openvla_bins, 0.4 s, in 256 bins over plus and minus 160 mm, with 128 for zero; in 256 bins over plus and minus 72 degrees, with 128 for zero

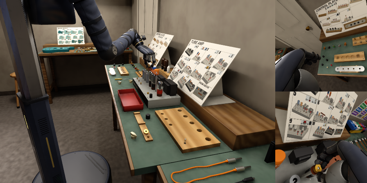R 77 -165 1104, 9 94 33, 81 13 -58, 9, tips 8 34 123, 25 60 126, 6 58 125, -10 42 56, -22 42 51. L -354 -556 1334, 0 92 38, -72 27 -64, 96, tips 15 12 123, 21 -106 124, 4 -106 125, -13 -107 122, -28 -104 102. Base. Camera 450, 0 -92 -38

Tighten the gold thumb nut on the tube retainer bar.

128 128 128 128 128 128 56 128 119 129 129 136 129 128 136 128 129 127 130 128 128 130 128 128 128 128 128 128 255 128 128 128 128 128 128 128 128 128 128 128 128 128 128 128 128 128 128
